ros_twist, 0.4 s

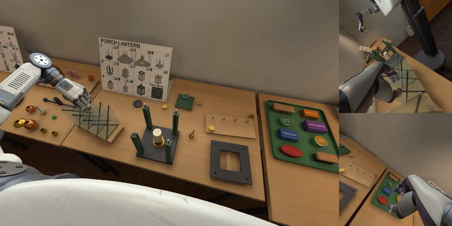R 415 -408 1107, 0 0 -100, 100 -2 0, 22, tips 15 21 124, 15 73 125, 6 43 74, -10 40 66, -21 40 59. L 416 486 918, -3 -16 -99, 22 96 -16, 22, tips 15 -28 124, 24 -65 125, 7 -65 125, -10 -40 65, -22 -39 59. Base. Head 14 55. Camera 119 16 1454, 56 14 -82, 24 -97 0

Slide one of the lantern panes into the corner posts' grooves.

right_twist: {linear: {x: 0.000, y: 0.000, z: 0.000}, angular: {x: 0.00, y: 0.00, z: 0.00}}
right_gripper: {position: 0.022}
right_thumb: {thumb_x: 0.000, thumb_y: 0.000, thumb_z: 0.000}
right_index: {index_x: 0.000, index_y: 0.000, index_z: 0.000}
right_middle: {middle_x: 0.000, middle_y: 0.000, middle_z: 0.000}
right_ring: {ring_x: 0.000, ring_y: 0.000, ring_z: 0.000}
right_little: {little_x: 0.000, little_y: 0.000, little_z: 0.000}
left_twist: {linear: {x: 0.000, y: 0.000, z: -0.001}, angular: {x: 0.00, y: 0.00, z: 0.00}}
left_gripper: {position: 0.011}
left_thumb: {thumb_x: 0.000, thumb_y: -0.013, thumb_z: -0.001}
left_index: {index_x: 0.001, index_y: 0.013, index_z: 0.000}
left_middle: {middle_x: 0.000, middle_y: 0.014, middle_z: 0.000}
left_ring: {ring_x: 0.000, ring_y: 0.000, ring_z: 0.000}
left_little: {little_x: 0.000, little_y: 0.000, little_z: 0.000}
cmd_vel: {linear: {x: 0.000, y: 0.000}, angular: {z: 0.000}}
head: {pan: 0.00, tilt: 0.00}
